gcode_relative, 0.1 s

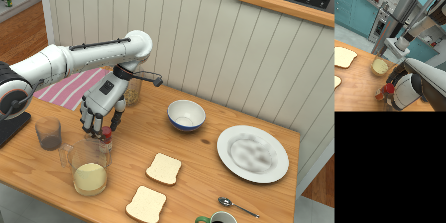R 283 -519 104, 0 0 -100, -40 92 0, 29, tips 21 41 176, 30 91 178, 5 92 178, -18 86 173, -39 89 155. Camera -394 -322 873, 63 -38 -68, -40 -91 14

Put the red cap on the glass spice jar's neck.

G91 G1 X-0.1 Y0.0 Z0.0 A-0.1 B0.2 C-0.4 S14.3
